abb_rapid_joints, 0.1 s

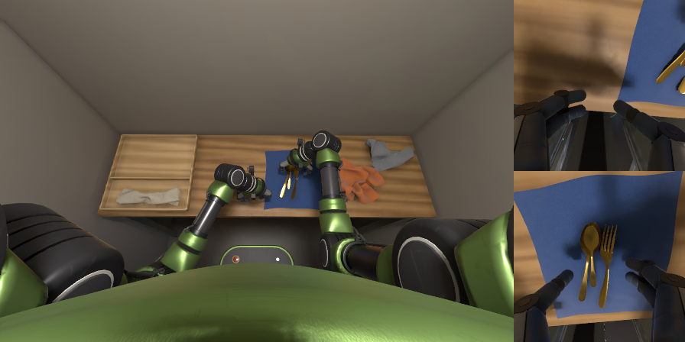R joints 1 2 91 40 -92 92, 477 -161 60, 0 0 -100, -3 -100 0, 74, tips 0 -46 145, 12 45 147, -12 45 147. L joints -27 -12 106 36 -77 114, 356 12 68, 0 0 -100, 1 -100 0, 37, tips 0 28 138, 12 -26 139, -12 -26 139. Torso joints 795. Base. Head 0 66. Camera 92 0 918, 41 0 -91, 0 -100 0
T_ROB_R: MoveAbsJ [1.4,1.7,91.3,39.9,-92.0,92.1], vmax, fine, tool0;
T_ROB_R: g_MoveTo 74.1;
T_ROB_R: Set_thumb [0.0,-46.3,145.3];
T_ROB_R: Set_index [11.5,44.8,146.6];
T_ROB_R: Set_middle [-11.5,45.0,146.9];
T_ROB_L: MoveAbsJ [-26.7,-11.5,106.0,36.1,-76.6,114.1], vmax, fine, tool0;
T_ROB_L: g_MoveTo 36.6;
T_ROB_L: Set_thumb [0.0,28.0,138.2];
T_ROB_L: Set_index [11.5,-25.9,138.9];
T_ROB_L: Set_middle [-11.5,-25.5,138.6];
Set_torso [795.1];
Set_base [0.0,0.0,0.0];
Set_head [0.0,65.9];

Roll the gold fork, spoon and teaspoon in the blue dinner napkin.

T_ROB_R: g_MoveTo 74.4;
T_ROB_R: Set_thumb [0.0,-46.6,145.2];
T_ROB_R: Set_index [11.5,45.2,146.6];
T_ROB_R: Set_middle [-11.5,45.0,146.7];
T_ROB_L: g_MoveTo 119.2;
T_ROB_L: Set_thumb [0.0,72.0,146.2];
T_ROB_L: Set_index [11.5,-72.9,146.9];
T_ROB_L: Set_middle [-11.5,-73.6,146.6];
Set_base [0.0,-0.1,0.0];
Set_head [0.1,65.8];
